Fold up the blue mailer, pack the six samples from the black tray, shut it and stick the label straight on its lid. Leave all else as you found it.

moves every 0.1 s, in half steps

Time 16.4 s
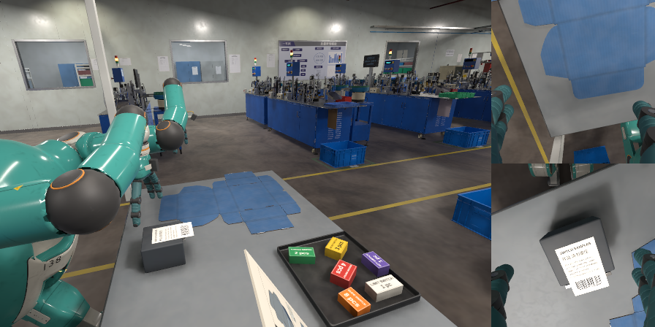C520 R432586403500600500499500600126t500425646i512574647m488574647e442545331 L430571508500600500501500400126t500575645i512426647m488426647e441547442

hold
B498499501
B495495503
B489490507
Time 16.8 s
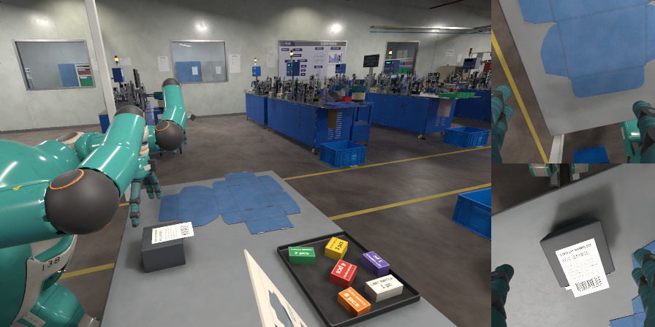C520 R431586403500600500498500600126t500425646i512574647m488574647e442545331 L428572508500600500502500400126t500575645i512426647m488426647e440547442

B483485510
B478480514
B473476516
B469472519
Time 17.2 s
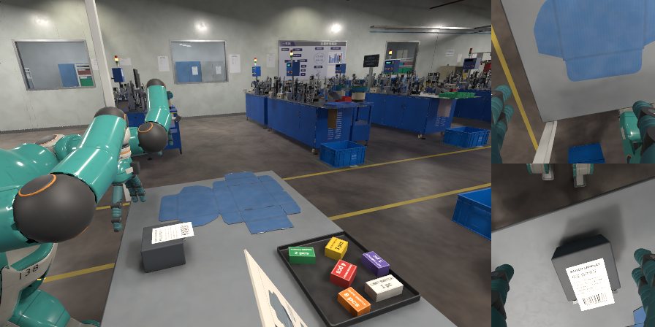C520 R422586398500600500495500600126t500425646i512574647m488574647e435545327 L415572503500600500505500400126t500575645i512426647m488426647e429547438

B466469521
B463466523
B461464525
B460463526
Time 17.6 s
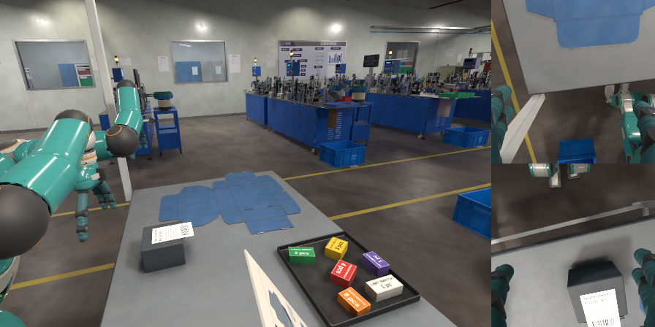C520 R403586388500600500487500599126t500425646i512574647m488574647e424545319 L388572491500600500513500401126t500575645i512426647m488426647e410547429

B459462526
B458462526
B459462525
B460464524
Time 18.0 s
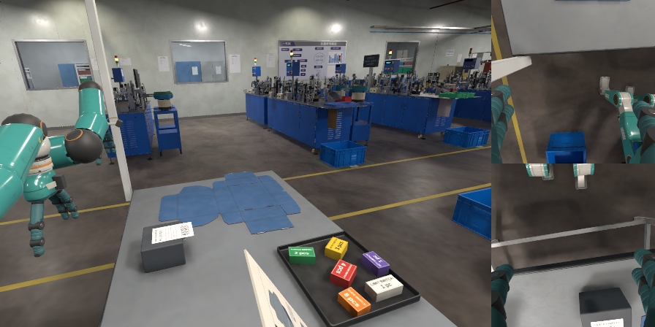C520 R386586375500600500479500598126t500425646i512574647m488574647e412545309 L363571478500600500521500402126t500575645i512426647m488426647e389547417

B463466523
B466469522
B469472520
B473475517
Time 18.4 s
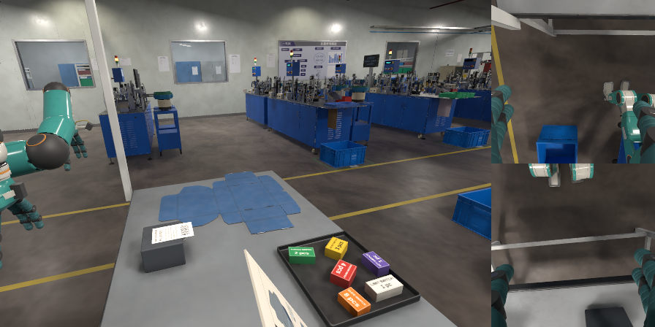C520 R373586365500600500473500596126t500425646i512574647m488574647e402545299 L343571466500600500527500404126t500575645i512426647m488426647e373547406

B477479514
B482484511
B488489508
B493494504
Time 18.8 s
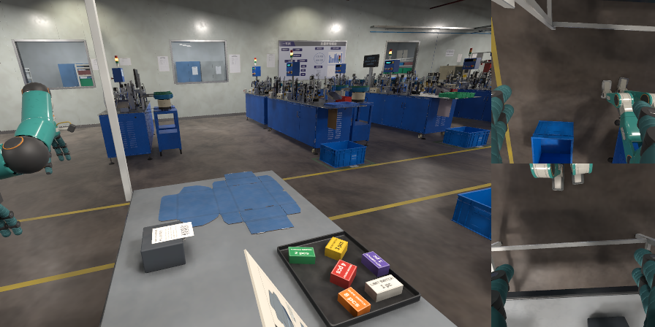C520 R366586359500600500470500595126t500425646i512574647m488574647e397545294 L334571459500600500530500405126t500575645i512426647m488426647e364547400

hold
hold
hold
hold
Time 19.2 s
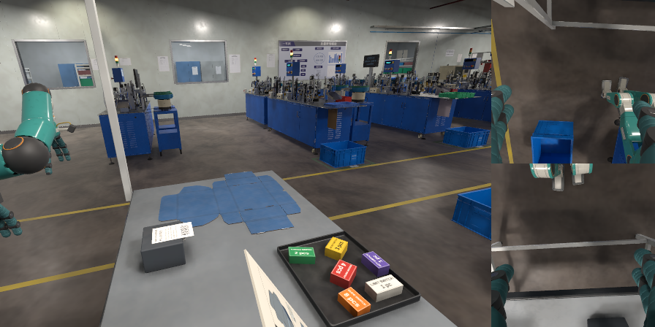C520 R366586359500600500470500595126t500425646i512574647m488574647e397545294 L334572459500600500530500405126t500575645i512426647m488426647e364547399

hold
hold
B500501500
B500502500
B500503500
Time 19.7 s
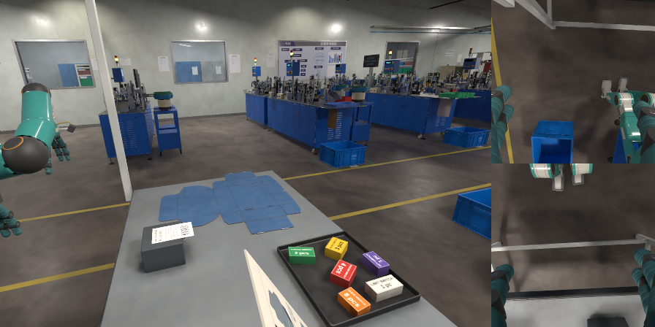C520 R366586360500600500470500595126t500425646i512574647m488574647e397545294 L334571459500600500530500405126t500575645i512426647m488426647e364547400

B500505500
B500506500
B500508500
B499509500
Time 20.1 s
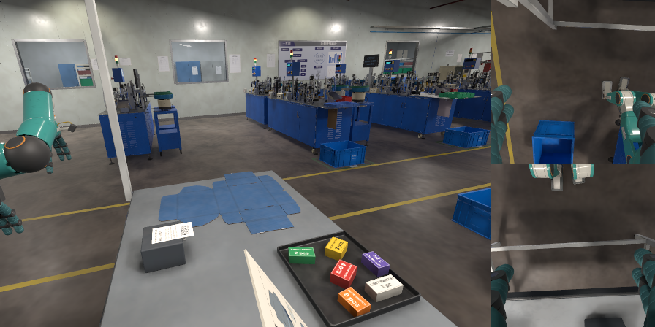C520 R366586362500600500470500595126t500425646i512574647m488574647e396545296 L333571462500600500530500405126t500575645i512426647m488426647e363547402

B499511500
B500512500
B500513500
B499515500
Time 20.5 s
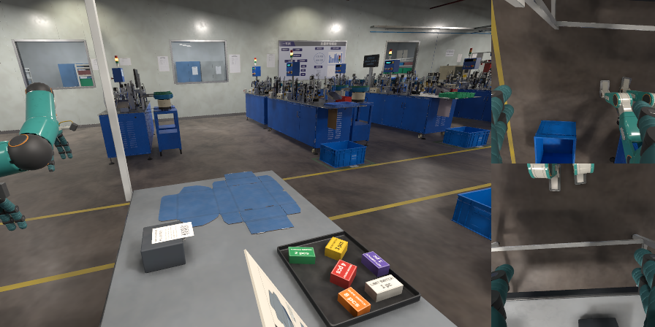C520 R364586367500600500470500595126t500425646i512574647m488574647e394545301 L331571467500600500530500405126t500575645i512426647m488426647e361547407

B499516500
B499517500
B499519500
B500520500
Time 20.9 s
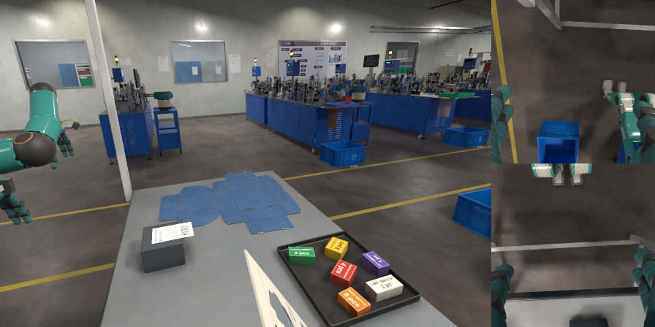C520 R361586374500600500470500595126t500425646i512574647m488574647e392545308 L329571474500600500530500405126t500575645i512426647m488426647e358547414

B500521500
B499523500
B499524500
B499525500
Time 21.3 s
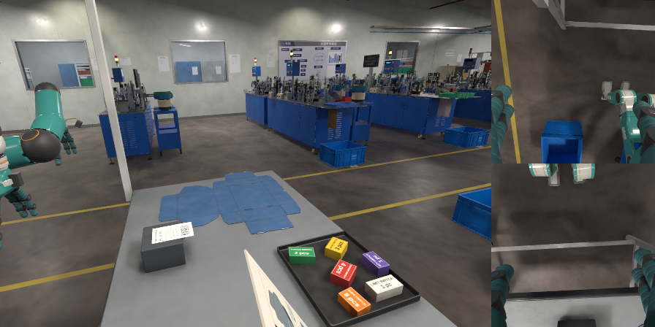C520 R358586383500600500470500595126t500425646i512574647m488574647e389545317 L325571483500600500530500405126t500575645i512426647m488426647e355547423

B499526500
B499527500
B499528500
B499530500
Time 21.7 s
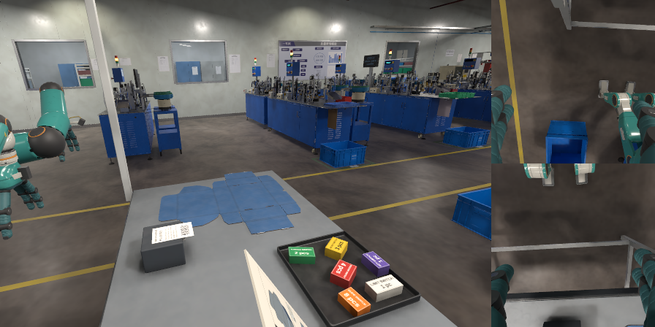C520 R354586394500600500470500595126t500425646i512574647m488574647e385545328 L322571494500600500530500405126t500575645i512426647m488426647e351547434

B499531500
B498531500
B498532500
B499533500
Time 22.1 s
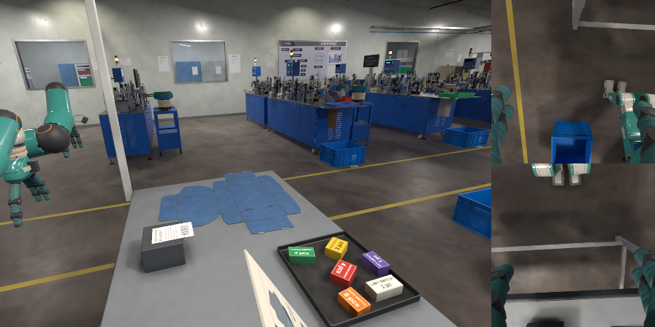C520 R349586407500600500470500595126t500425646i512574647m488574647e380545341 L317571507500600500530500405126t500575645i512426647m488426647e347547447

B499534500
B499535500
B499536500
B498537500
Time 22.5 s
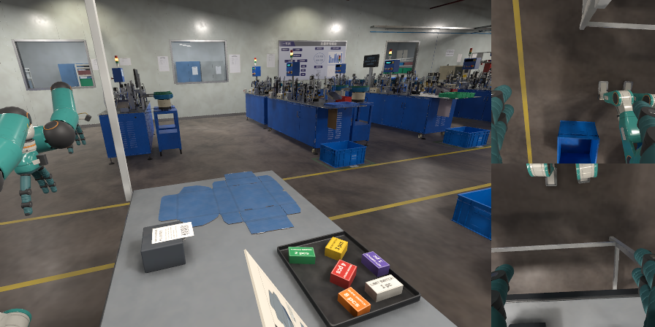C520 R344586421500600500470500595126t500425646i512574647m488574647e375545355 L312571521500600500530500405126t500575645i512426647m488426647e342547461

B498537500
B499538500
B499538500
B498539500
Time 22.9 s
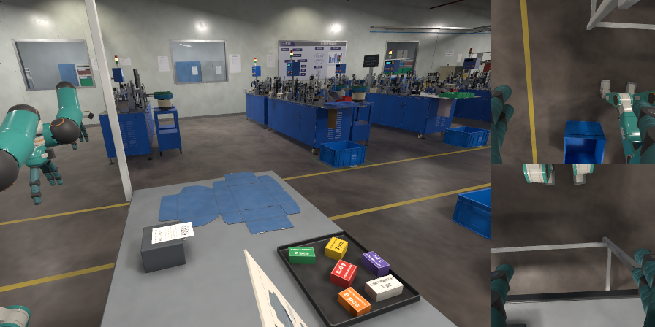C520 R340586435500600500470500595126t500425646i512574647m488574647e370545371 L307571534500600500530500405126t500575645i512426647m488426647e336547477

B498539500
B498540500
B499540501
B499541501
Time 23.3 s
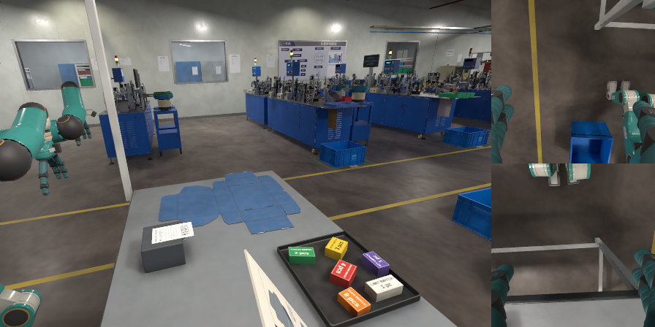C520 R333586453500600500470500595126t500425646i512574647m488574647e364545387 L300571553500600500530500405126t500575645i512426647m488426647e330547493

B499541500
B498541499
B498541500
B498541500
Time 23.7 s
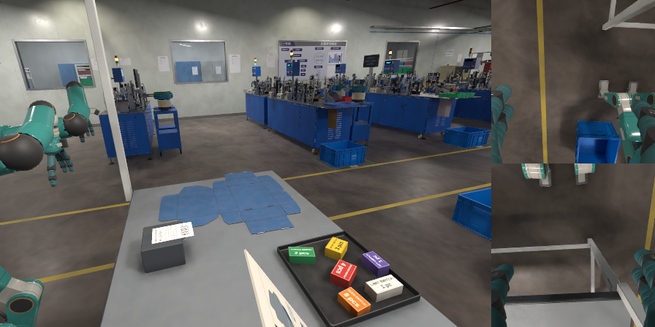C520 R327586470500600500470500595126t500425646i512574647m488574647e358545404 L294571569500600500530500405126t500575645i512426647m488426647e324547510

B498542500
B499542500
B499542500
B498541500
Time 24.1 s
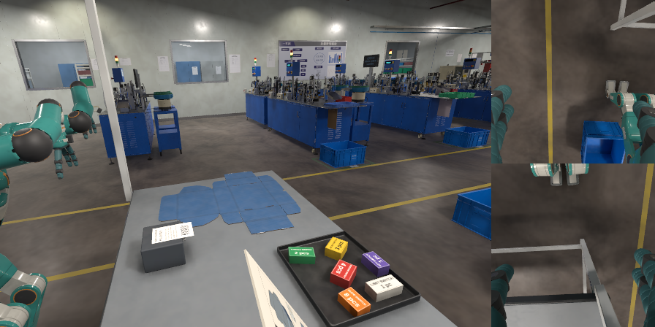C520 R321586487500600500470500595126t500425646i512574647m488574647e352545421 L288572587500600500530500405126t500575645i512426647m488426647e318547527

B498541500
B498541500
B499541500
B499541500
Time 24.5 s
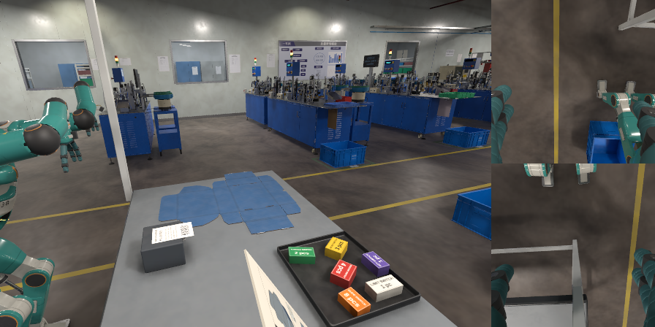C520 R315586504500600500470500595126t500425646i512574647m488574647e346545438 L282571603500600500530500405126t500575645i512426647m488426647e312547544

B498541500
B498540500
B498539500
B499539500
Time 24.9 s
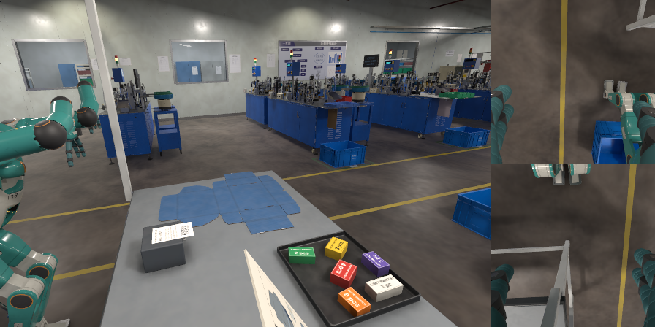C520 R309586520500600500470500595126t500425646i512574647m488574647e340545454 L276571620500600500530500405126t500575645i512426647m488426647e306547560

B499539500
B499538500
B498537501
B498537501
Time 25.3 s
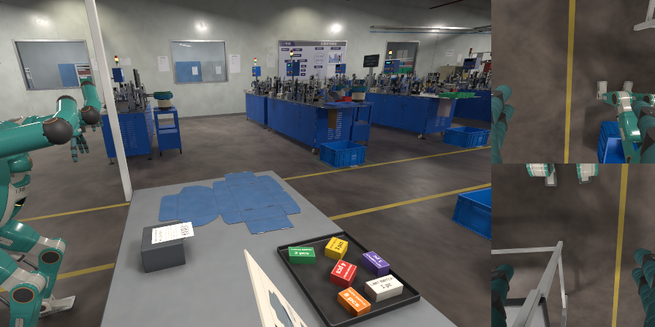C520 R303586536500600500470500595126t500425646i512574647m488574647e334545470 L271572636500600500530500405126t500575645i512426647m488426647e301547576

B498536500
B499536499
B499535500
B499534500
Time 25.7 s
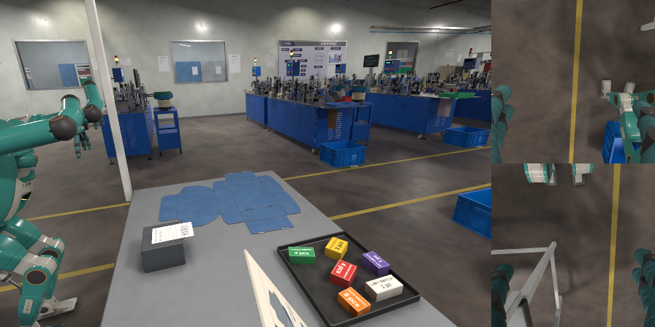C520 R298586551500600500470500595126t500425646i512574647m488574647e329545485 L265572650500600500530500405126t500575645i512426647m488426647e295547591

B499533500
B499532500
B499531500
B499530500
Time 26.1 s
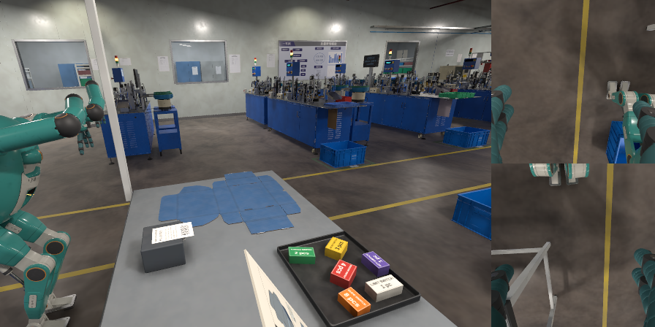C520 R293586564500600500470500595126t500425646i512574647m488574647e324545498 L261572663500600500530500405126t500575645i512426647m488426647e291547604

B498529500
B498528500
B499527500
B499525500
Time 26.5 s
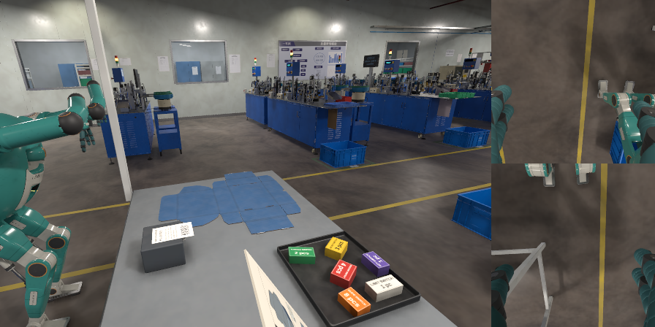C520 R289586575500600500470500595126t500425646i512574647m488574647e320545509 L256571675500600500530500405126t500575645i512426647m488426647e286547615

B499524500
B499523500
B500522500
B500521500
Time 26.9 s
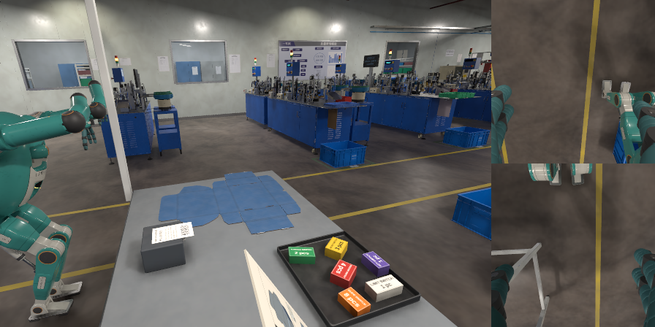C520 R286586585500600500470500595126t500425646i512574647m488574647e317545519 L253571684500600500530500405126t500575645i512426647m488426647e283547625

B499520500
B499518500
B499517500
B499516500
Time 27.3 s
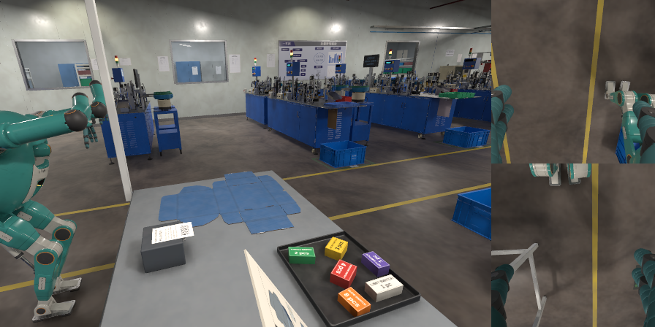C520 R283586592500600500470500595126t500425646i512574647m488574647e314545527 L250571692500600500530500405126t500575645i512426647m488426647e280547632

B499514500
B500513500
B500512500
B500510500
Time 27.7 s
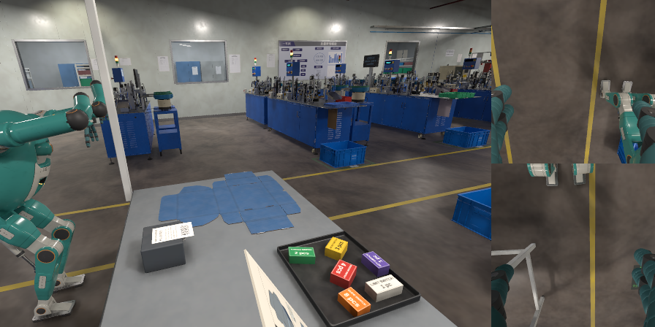C520 R281586598500600500470500595126t500425646i512574647m488574647e312545532 L248571697500600500530500405126t500575645i512426647m488426647e278547638

B500508500
B500507500
B499506500
B499504500
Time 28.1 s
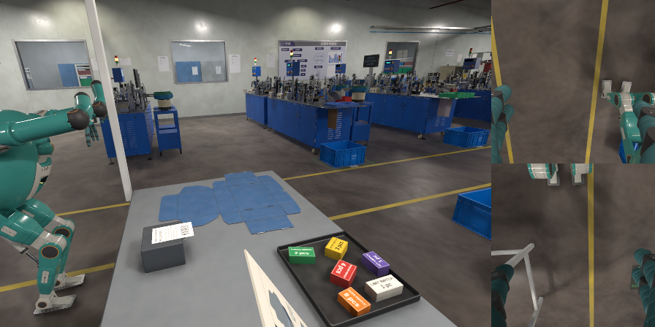C520 R280586600500600500470500595126t500425646i512574647m488574647e311545535 L248571700500600500530500405126t500575645i512426647m488426647e277547641

B500503500
hold
hold
B501502499
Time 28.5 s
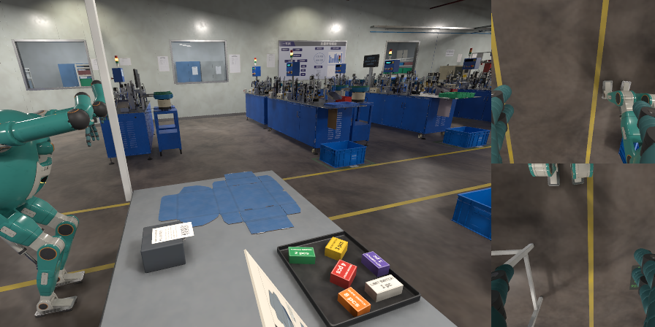C520 R280586602500600500470500595126t500425646i512574647m488574647e311545536 L247572701500600500530500405126t500575645i512426647m488426647e277547641

B502504497
B503505495
B504507493
B505509492
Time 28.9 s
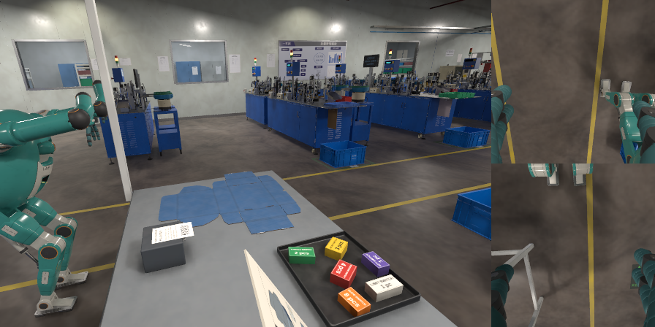C520 R281586603500600500471500596126t500425646i512574647m488574647e311545537 L250571703500600500529500404126t500575645i512426647m488426647e279547643

B505510490
B506511489
B507513487
B509515485
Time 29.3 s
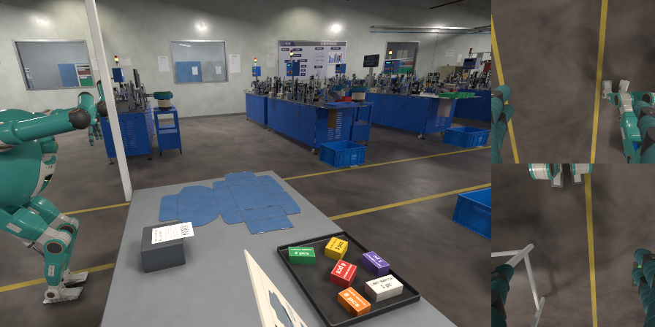C520 R283586605500600500475500597126t500425646i512574647m488574647e311545538 L255571706500600500525500403126t500575645i512426647m488426647e282547645

B510517484
B510518483
B510519481
B512520480
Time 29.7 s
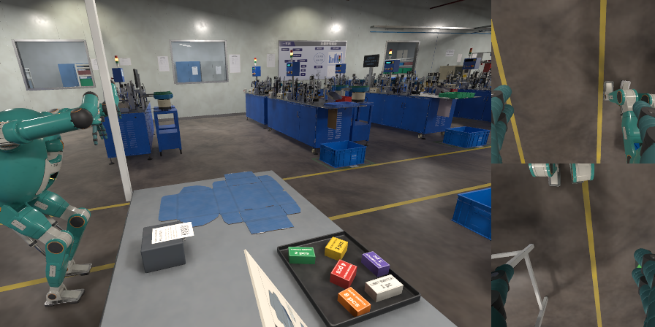C520 R287586609500600500480500598126t500425646i512574647m488574647e311545541 L265572712500600500520500402126t500575645i512426647m488426647e288547649

B513522478
B513524477
B514525476
B515526475
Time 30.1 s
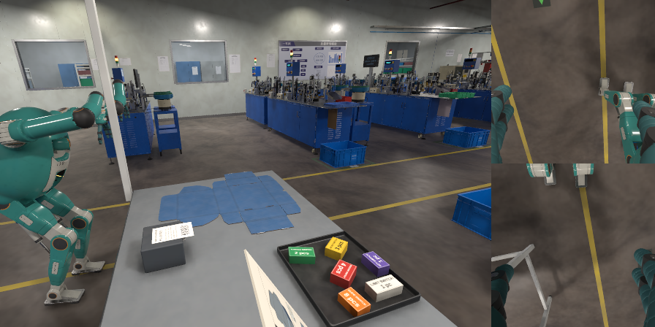C520 R293586614500600500486500599126t500425646i512574647m488574647e312545544 L277571718500600500514500401126t500575645i512426647m488426647e297547654

B516527473
B517529472
B517530471
B518531470
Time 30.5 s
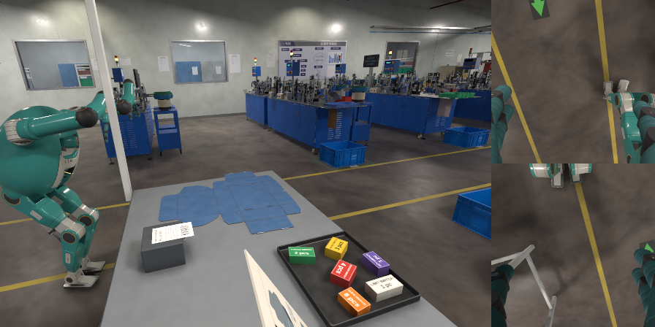C520 R300586620500600500495500600126t500425646i512574647m488574647e314545548 L293571724500600500505500400126t500575645i512426647m488426647e307547659

B518531469
B519532468
B520534467
B520535466
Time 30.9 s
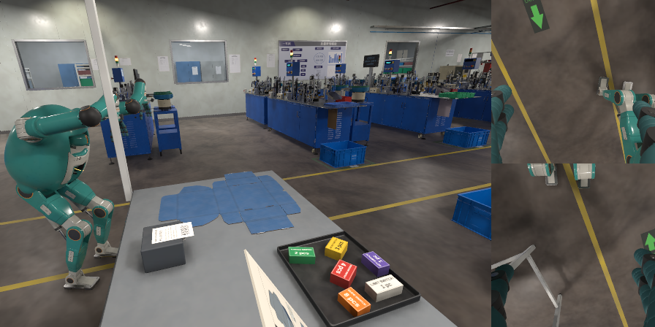C520 R309586625500600500504500600126t500425646i512574647m488574647e315545553 L312571730500600500495500400126t500575645i512426647m488426647e320547664

B521536465
B521536464
B522537464
B522537463
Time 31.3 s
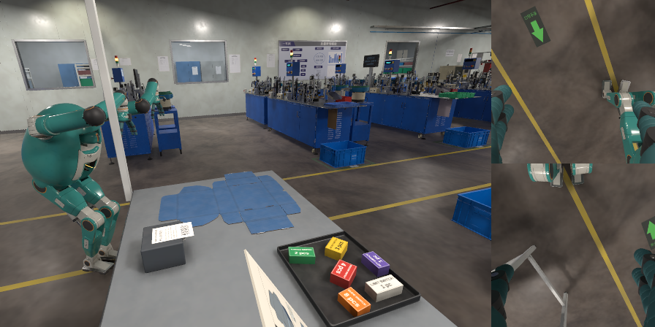C520 R319586630500600500515500599126t500425646i512574647m488574647e318545558 L334571734500600500485500401126t500575645i512426647m488426647e334547667

B522538462
B523538462
B523539462
B523540461
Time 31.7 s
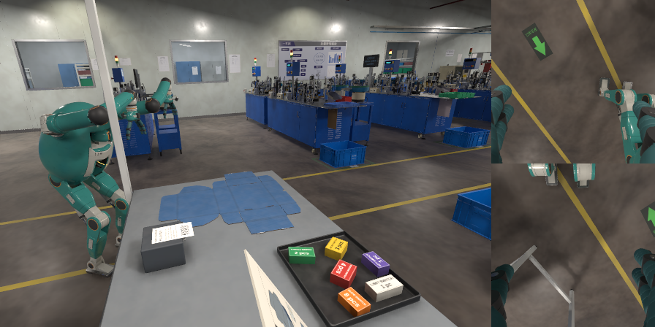C520 R331586634500600500526500596126t500425646i512574647m488574647e321545562 L357571736500600500474500404126t500575645i512426647m488426647e350547669

B523540461
B524540461
B524540460
B524540460
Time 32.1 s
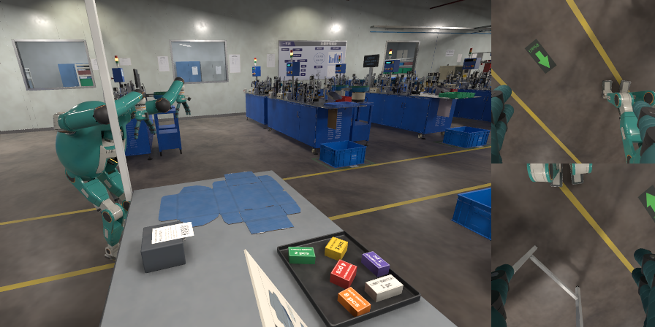C520 R343586637500600500538500593126t500425646i512574647m488574647e325545567 L382571735500600500462500407126t500575645i512426647m488426647e367547670

B524540460
B524541460
B524541460
B524540460
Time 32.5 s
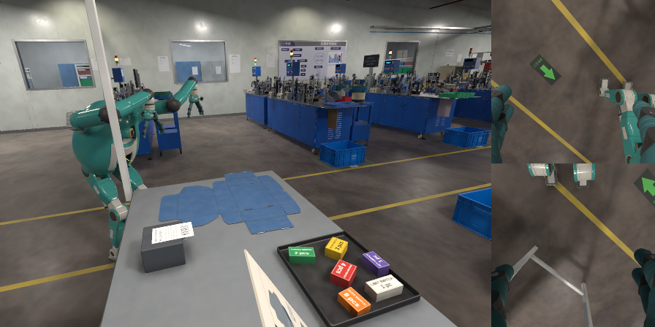C520 R356586638500600500549500587126t500425646i512574647m488574647e330545571 L406571731500600500451500413126t500575645i512426647m488426647e384547668

B524540461
B523540461
B523540461
B523539461
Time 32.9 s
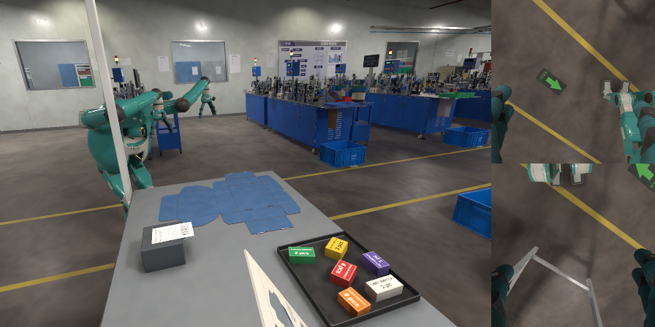C520 R369586638500600500559500581126t500425646i512574647m488574647e335545574 L430571724500600500441500419126t500575645i512426647m488426647e400547664

B523539462
B523538462
B522537463
B522537464
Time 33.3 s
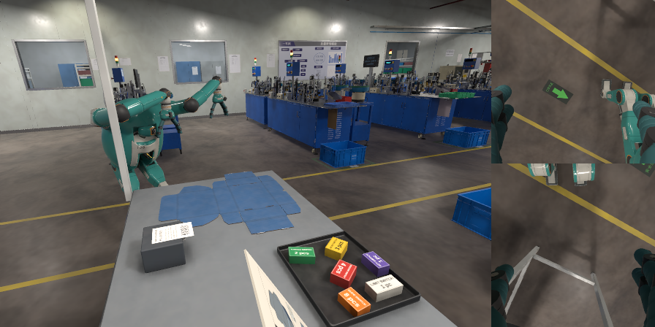C520 R382586637500600500568500574126t500425646i512574647m488574647e340545577 L451572715500600500432500426126t500575645i512426647m488426647e415547659

B521537465
B521536465
B520534465
B520533466
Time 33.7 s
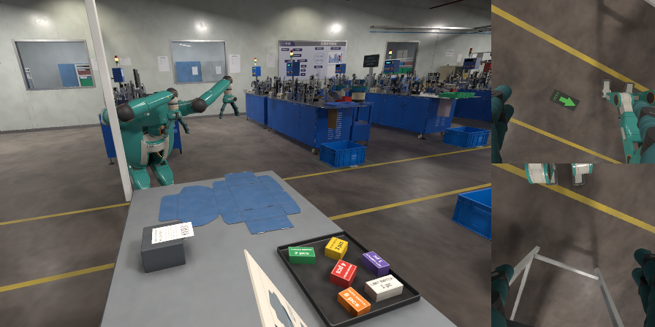C520 R393586634500600500575500566126t500425646i512574647m488574647e345545579 L471572704500600500425500434126t500575645i512426647m488426647e428547653

B519533468
B519532469
B518531470
B517530471
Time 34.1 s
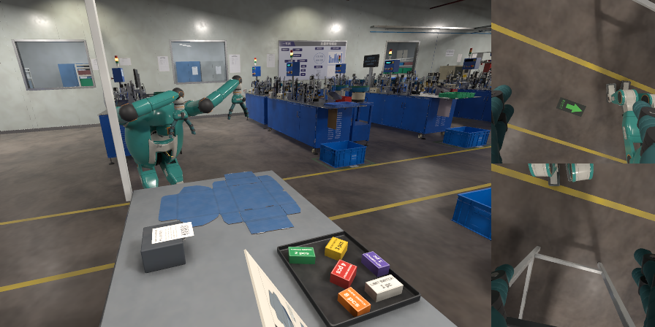C520 R402586630500600500581500559126t500425646i512574647m488574647e350545580 L487572693500600500419500441126t500575645i512426647m488426647e439547646

B516529472
B516528473
B515527474
B515525475
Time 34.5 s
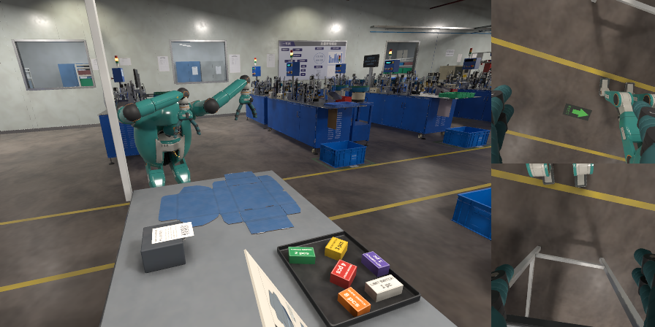C520 R411586627500600500586500552126t500425646i512574647m488574647e354545581 L500572682500600500414500448126t500575645i512426647m488426647e449547639

B514523477
B513522478
B512521479
B511520481
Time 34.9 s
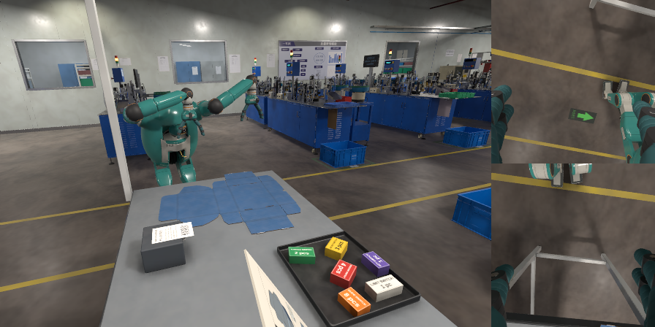C520 R417586623500600500589500546126t500425646i512574647m488574647e357545581 L509571672500600500411500454126t500575645i512426647m488426647e456547632

B510518483
B509517484
B508515485
B508514486
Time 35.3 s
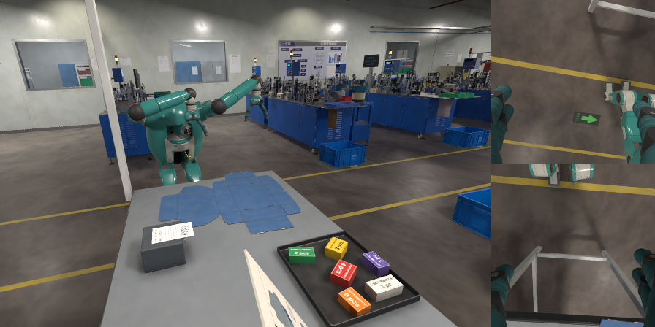C520 R421586620500600500591500541126t500425646i512574647m488574647e360545582 L516572665500600500409500459126t500575645i512426647m488426647e461547628

B507512488
B506510490
B505509492
B504507493
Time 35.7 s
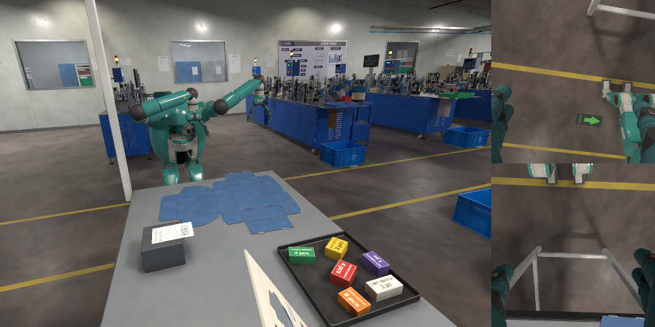C520 R424586618500600500592500539126t500425646i512574647m488574647e361545581 L520571660500600500408500461126t500575645i512426647m488426647e464547625

B503505495
B502504496
hold
hold
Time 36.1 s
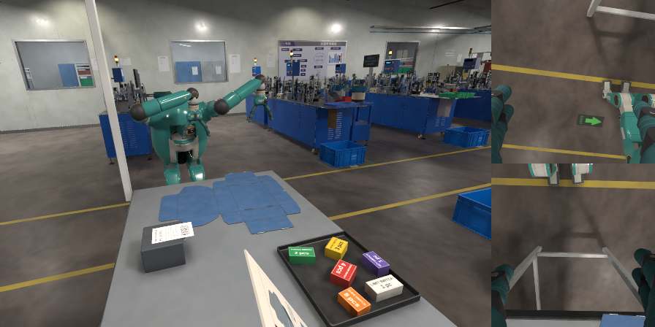C520 R425586617500600500593500537126t500425646i512574647m488574647e362545581 L522572658500600500407500463126t500575645i512426647m488426647e465547623

hold
hold
hold
hold
hold
